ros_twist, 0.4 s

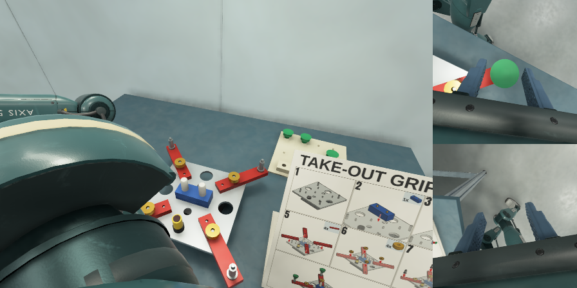R 310 -421 167, 0 0 -100, -68 -73 0, 60. L 59 408 132, -35 -36 -87, -71 70 0, 54. Base. Head 50 40. Camera 84 65 523, 49 59 -64, 76 -64 0

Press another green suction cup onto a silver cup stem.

right_twist: {linear: {x: 0.000, y: 0.000, z: 0.000}, angular: {x: 0.00, y: 0.00, z: 0.00}}
right_gripper: {position: 0.060}
left_twist: {linear: {x: 0.018, y: -0.011, z: 0.066}, angular: {x: 0.00, y: 0.00, z: 0.06}}
left_gripper: {position: 0.054}
cmd_vel: {linear: {x: 0.000, y: 0.000}, angular: {z: 0.000}}
head: {pan: 0.00, tilt: 0.00}
